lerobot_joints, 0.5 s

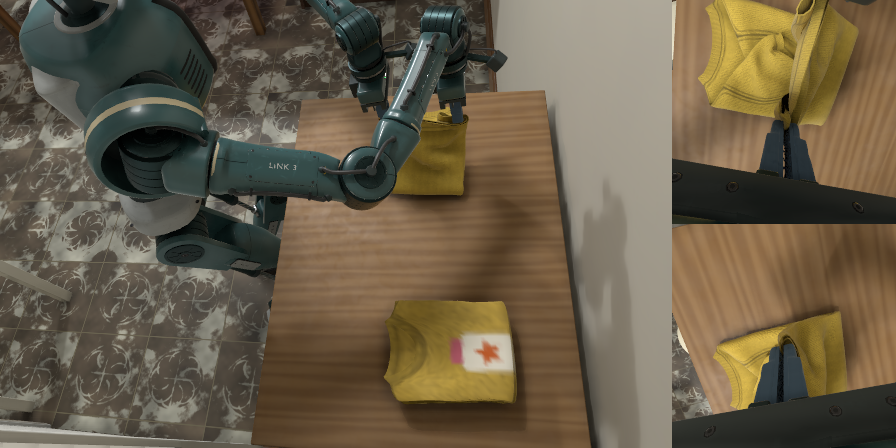R joints 69 25 -66 75 56 -101 68, 570 -184 137, 11 -18 -98, -44 -89 11, 3. L joints 76 -1 -84 82 70 -83 56, 440 -124 138, 11 -17 -98, -44 -89 11, 4. Torso joints 404. Base. Camera 243 -719 921, 2 46 -89, 93 -34 -16
{"right_j1.pos": 68.8, "right_j2.pos": 24.9, "right_j3.pos": -65.7, "right_j4.pos": 75.4, "right_j5.pos": 55.5, "right_j6.pos": -101.4, "right_j7.pos": 68.3, "right_grip.pos": 2, "left_j1.pos": 75.9, "left_j2.pos": -0.6, "left_j3.pos": -83.8, "left_j4.pos": 81.8, "left_j5.pos": 70.1, "left_j6.pos": -83.1, "left_j7.pos": 55.8, "left_grip.pos": 4, "t1.pos": 403.9, "forward.pos": 0.0, "left.pos": 0.0, "turn_left.pos": 0.0}

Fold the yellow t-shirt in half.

{"right_j1.pos": 67.6, "right_j2.pos": 13.1, "right_j3.pos": -69.7, "right_j4.pos": 59.8, "right_j5.pos": 50.3, "right_j6.pos": -95.4, "right_j7.pos": 67.3, "right_grip.pos": 0, "left_j1.pos": 70.9, "left_j2.pos": 7.7, "left_j3.pos": -86.2, "left_j4.pos": 83.4, "left_j5.pos": 68.4, "left_j6.pos": -75.2, "left_j7.pos": 50.4, "left_grip.pos": 0, "t1.pos": 404.4, "forward.pos": 0.0, "left.pos": 0.0, "turn_left.pos": 0.0}
